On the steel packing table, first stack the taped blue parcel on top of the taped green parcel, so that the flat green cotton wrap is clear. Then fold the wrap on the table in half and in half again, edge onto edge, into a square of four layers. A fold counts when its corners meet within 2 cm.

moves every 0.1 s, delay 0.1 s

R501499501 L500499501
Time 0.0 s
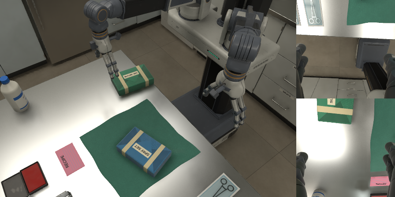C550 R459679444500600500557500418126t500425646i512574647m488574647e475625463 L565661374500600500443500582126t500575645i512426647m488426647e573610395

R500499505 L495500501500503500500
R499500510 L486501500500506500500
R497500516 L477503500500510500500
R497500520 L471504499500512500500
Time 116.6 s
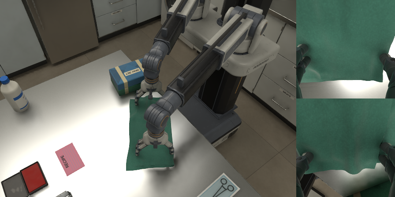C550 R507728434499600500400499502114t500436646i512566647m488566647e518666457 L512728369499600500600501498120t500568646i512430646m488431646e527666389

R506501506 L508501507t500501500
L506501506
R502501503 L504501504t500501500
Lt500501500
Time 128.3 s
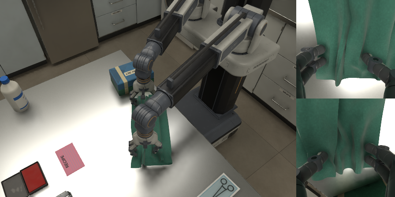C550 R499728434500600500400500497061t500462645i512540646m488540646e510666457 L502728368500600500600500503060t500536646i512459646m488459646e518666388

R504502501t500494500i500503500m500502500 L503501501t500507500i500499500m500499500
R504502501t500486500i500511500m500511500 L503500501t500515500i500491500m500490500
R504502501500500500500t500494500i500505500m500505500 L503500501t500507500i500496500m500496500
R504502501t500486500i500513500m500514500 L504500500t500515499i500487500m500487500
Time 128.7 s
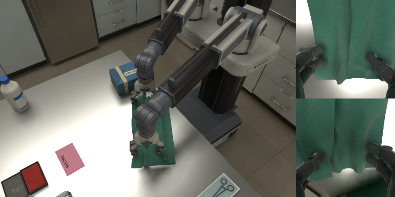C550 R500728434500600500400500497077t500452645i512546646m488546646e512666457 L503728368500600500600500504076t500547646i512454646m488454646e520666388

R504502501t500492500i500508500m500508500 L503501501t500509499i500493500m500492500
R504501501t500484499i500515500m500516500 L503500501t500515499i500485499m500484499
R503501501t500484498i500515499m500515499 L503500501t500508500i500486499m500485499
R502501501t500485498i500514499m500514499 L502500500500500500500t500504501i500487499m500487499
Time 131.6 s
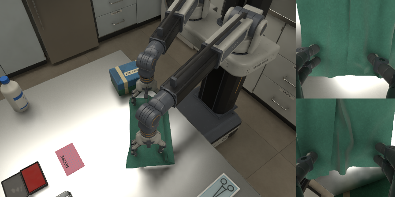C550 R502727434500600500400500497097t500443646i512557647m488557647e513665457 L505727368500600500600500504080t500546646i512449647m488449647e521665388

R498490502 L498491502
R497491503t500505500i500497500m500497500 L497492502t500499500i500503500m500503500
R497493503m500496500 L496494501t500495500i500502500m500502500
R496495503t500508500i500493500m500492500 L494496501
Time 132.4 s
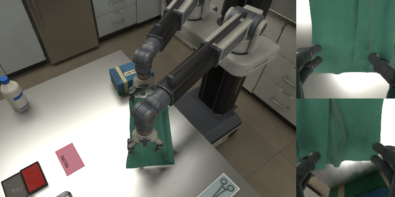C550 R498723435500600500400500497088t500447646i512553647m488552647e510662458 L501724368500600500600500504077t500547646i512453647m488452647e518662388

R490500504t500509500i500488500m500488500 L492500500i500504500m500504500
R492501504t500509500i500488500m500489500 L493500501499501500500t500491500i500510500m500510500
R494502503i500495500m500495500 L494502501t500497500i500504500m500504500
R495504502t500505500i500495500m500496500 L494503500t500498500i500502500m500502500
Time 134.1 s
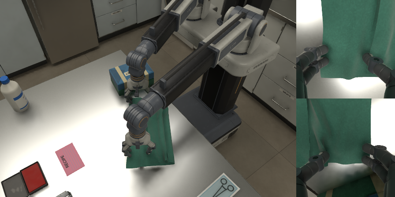C550 R492727436500600500400500497055t500464646i512535646m488535646e505665458 L495728367500600500600500503057t500537645i512464647m488464647e512666387

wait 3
L500499501
R500500501 L500500501
R500502501 L500501501
R501502501 L501502501
R501502501 L501503501
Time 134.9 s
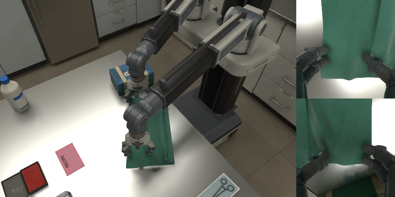C550 R492728436500600500400500497055t500464646i512535646m488535646e505666458 L495728367500600500600500503056t500537645i512464646m488464647e512666387

R501502501
L501502501
Rt500499500
Rt500502500i500499500m500499500 Lt500499500i500501500m500501500
Rt500507499i500495500m500495500 Lt500494500i500505500m500505500
Rt500512498i500491499m500491499 Lt500489498i500508499m500508499
Rt500514497i500489498m500489498 Lt500486498i500511499m500511499
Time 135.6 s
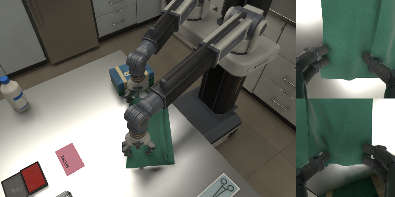C550 R492728436500600500400500497052t500465645i512535646m488535646e505666458 L495728367499600499600501503055t500536645i512464646m488464646e512666387

Rt500512497i500489498m500490498 Lt500487498i500511499m500511499
Rt500509498i500491499m500492499 Lt500490498i500510499m500510499
Rt500503500i500495500m500496500 Lt500494499
R500501501t500500502i500499501m500499501 Lt500498500i500504500m500504500
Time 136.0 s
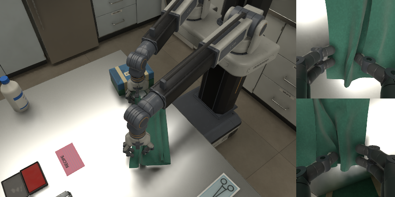C550 R492729436500600500400500497026t500480642i512523644m488523644e505667458 L495729367500600499600500503028t500521643i512476645m488476645e512667387

Rt500498502 L501501501t500501501i500501501m500501501
Rt500497502m500501502 Lt500502502
Ri500501502 L501502501t500502502i500499502m500499502
Lt500502501m500498501
Rt500497501i500502501m500502501 Lt500503501i500498501m500498501
Rt500496501i500503501m500503501 Lt500504501i500497501m500497501
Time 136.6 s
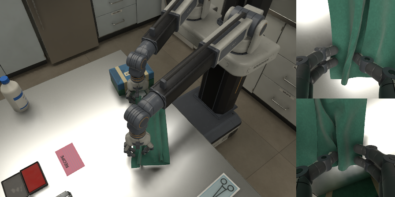C550 R492728436500600500400500497025t500479644i512521646m488521645e505666458 L495729367500600499600500503024t500521644i512480646m488480645e512667387

Rt500495501i500504501m500504501 L500502500t500505501i500496501m500496501
Ri500504501 Lt500505501i500495501m500495501
Rt500495501i500505501m500504501 Lt500505501i500495501
Rt500495502m500504502 L501502501t500504501i500495501m500495501
R500501500t500499501i500500501m500501501 Lt500500501i500500501m500500501
Rt500506499i500495499m500496499 Lt500494499i500505500m500504500
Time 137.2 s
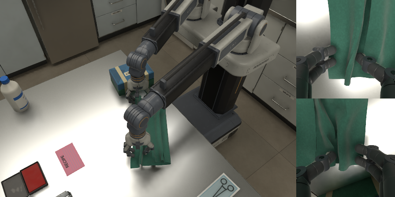C550 R492728436500600500400500497031t500475645i512524646m488523646e505666458 L495729367500600499600500503032t500525645i512476646m488476646e512667387

Rt500511497i500491498m500492498 Lt500489497i500509498m500509498
Rt500512497i500490498m500491498 Lt500488497i500509498m500509498
R501501501t500509497i500492498m500493498 Lt500490497i500508498m500508498
R501501501t500506498i500494499m500494499 Lt500493498i500506499m500506499
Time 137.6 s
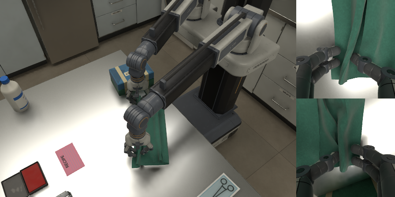C550 R492729436500600500400500497013t500486642i512515644m488516644e505667458 L495729367500600500600500503013t500514642i512485644m488484644e512667387

Rt500504500i500496500 Lm500505500
Rt500502501m500498501 Lt500498500i500502500m500503500
R500501501t500500501i500500501 L500501501t500501502i500500501m500500501
Rt500498502i500501502m500501502 Lt500503503i500498502m500498502
Rt500497502i500502502m500502502 L501502501t500504502m500497502
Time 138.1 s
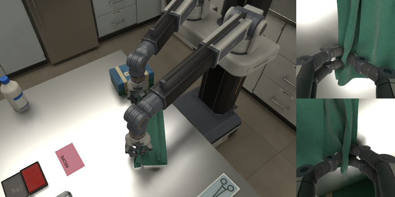C550 R492729436500600500400500497003t500490642i512510644m488511644e505667458 L495729367500600500600500503004t500510642i512489643m488490644e512667387

Rt500496502i500503502m500503502 Lt500504502
Rt500498501i500502501m500502501 Lt500502501m500498501
Rt500497501 Li500499501m500499501
Rt500497502m500502502 L500502501
hold
Ri500503502
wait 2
Rt500500501i500499500m500500501 Lt500498500i500501500m500501500
Rt500505499i500496499m500497499 Lt500494498i500504499m500504499
Rt500508497i500493498m500494498 Lt500493498i500505499m500505499
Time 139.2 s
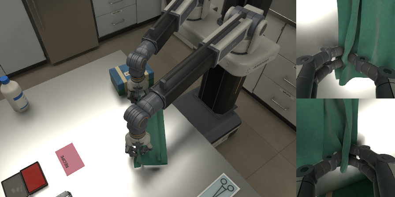C550 R492729436500600500400500497005t500489643i512511645m488510645e505667458 L495729367500600499600500503005t500511643i512489644m488489644e512667387

Lt500494498i500505499m500505499
Rt500506498i500495499m500495499 Lt500495498i500504499m500504499
Lt500495498i500504499m500504499
Ri500496499 Lm500504499
Rt500506498i500495499m500495499
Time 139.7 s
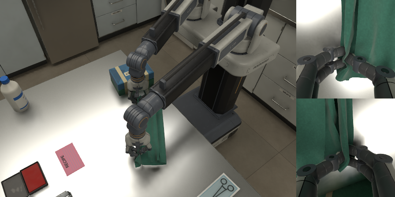C550 R492729436500600500400500497000t500493643i512506645m488507644e505667458 L495729368500600499600500503000t500507642i512493644m488493644e512667387

Rt500507497i500495498
Li500504499m500504499
Ri500495498m500494498
L501501500
R501500500 L501500500t500494498
R501498500 L501498500m500505499
R501495501 L501494500i500504499
R500492501 L501491500i500505499
R500489501 L501489501t500494497m500505498
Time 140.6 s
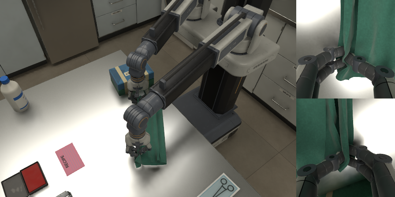C550 R492728436500600500400500497000t500493643i512506645m488506645e505666458 L495729367500600500600500503000t500507643i512493644m488493645e512666387

R500489501i500494498 L500489501t500493497m500506498
R501492501 L500492501i500505498
hold
Rt500508497
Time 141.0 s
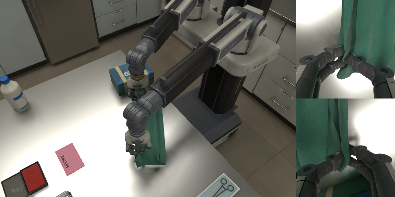C550 R492725436500600500400500497000t500493643i512506645m488506645e505663458 L495725367500600500600500503000t500507643i512494645m488493645e512663387

Li500506498
hold
Rm500494498
R501498501 L501497501t500492497
R501496501t500508496i500493497 L502495501500499500500
R501493501500499500500 L502493502m500506498
R501491501500498501500m500493497 L503491502500499500500m500507497
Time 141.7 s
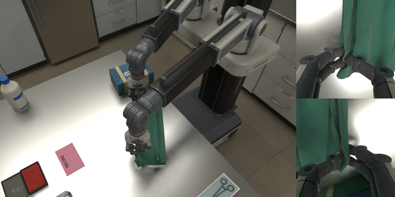C550 R492724436500600500400500497000t500493643i512506645m488506645e505663458 L495724367500600500600500503000t500507643i512494645m488493645e512663387

R502490501500498501500 L503488502500498501500t500492496i500507497
R503488501500498501500 L504485501
R503486501499498501500 L505483502499497501500
R503483502499497501500 L506482503499497501500
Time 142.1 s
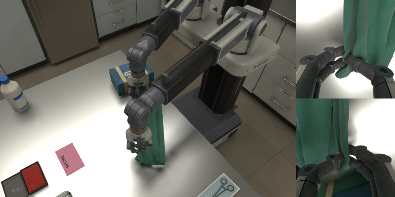C550 R493721436499600500400499495000t500493643i512506645m488506645e506660458 L496720368499600500600501505000t500507643i512494645m488493645e514659387

R503481503500497502500 L507481503499497502500
R504480503500496502500 L507481503500497502500
R504479503499496502500 L507480502500496502500
R504478503499496501500 L508479502500496501500
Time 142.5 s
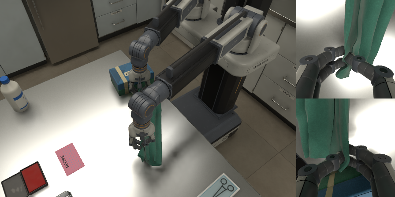C550 R494714437497600500401497490000t500493643i512506645m488506645e508654459 L499714368497600499599503510000t500507643i512494645m488493645e517654389

R504477503499496502500 L510478502499496501500
R505476503500496502500 L511476502499495502500
R506475503500496502500 L512475503499495502500
R505475502499495502500 L513475505499495502500
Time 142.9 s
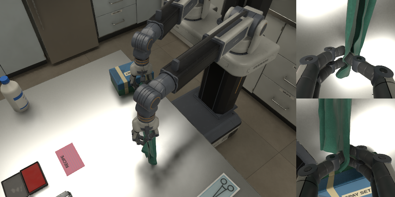C550 R495705437494600498401494485000t500493643i512506645m488506645e511647461 L502705369495600498599505516000t500507643i512494645m488493645e521646390

R505475502499495502500 L514474506499495502500
R505475503499495502500 L515475507500495502500
R506474504500495502500 L516474507500495502500
R507474504500495502500 L516474506499495502500
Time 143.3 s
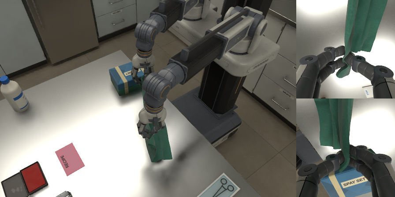C550 R497695438492600497403491478000t500493643i512506645m488506645e514639463 L507695371492600496597508523000t500507643i512494645m488493645e528638393

R508473503499495503500 L517474507499495503500
R508473504499495503500 L518474508499495503500
R507472505499494502500 L520473509500495502500
R507472505499494502500 L521471508500494502500
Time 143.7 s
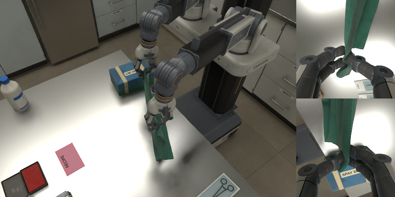C550 R500685439488599495405487471000t500493643i512506645m488506645e518631465 L514686373489599494595512529000t500507643i512494645m488493645e536631397

R507474506499495502500 L522473507499494502500
R508476506500495503500 L522474507499495502500
R508478505500495502500 L522476507499495502500
R508478504499495502500 L522478507500495502500
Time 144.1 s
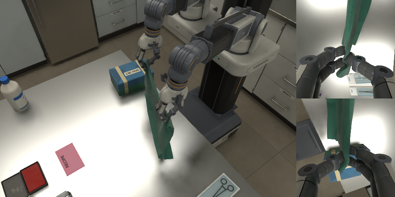C550 R503675441486599493408484464000t500493643i512506645m488506645e521623467 L523675376486599492592515536000t500507643i512494645m488493645e545622401

R508478505499495502500 L522480508499495502500
R508478506499495502500 L522481510499495502500
R507480505500495502500 L522482511499495502500
R507482505500495502500 L520483511500495502500
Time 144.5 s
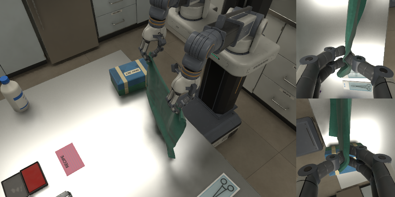C550 R506666442484598491411481458000t500493643i512506645m488506645e525616470 L531667379484598490588519543000t500507643i512494645m488493645e554616405

R507483504499496502500 L519484510500496502500
R507484504499496502500 L518484510500496501500
R506486504499496502500 L518485511499496501500
R505488505500496502500 L518486511499496501500
